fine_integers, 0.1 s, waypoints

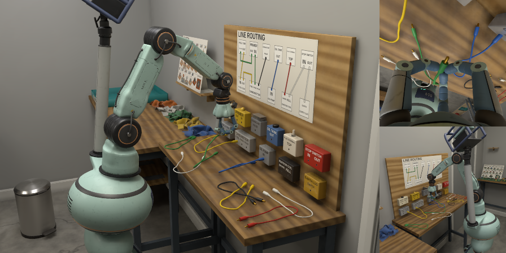R 451 79 137, 6 0 -100, -1 -100 0, 8, tips 0 -15 133, 8 7 130, -9 7 131. Base. Camera -287 -1497 714, 33 90 -29, 94 -35 -2
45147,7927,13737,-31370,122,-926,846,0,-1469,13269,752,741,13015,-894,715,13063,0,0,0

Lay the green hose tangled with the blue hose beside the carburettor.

45726,7242,10035,-31383,135,-848,0,0,-629,12794,219,145,12534,-251,133,12545,3,24,0
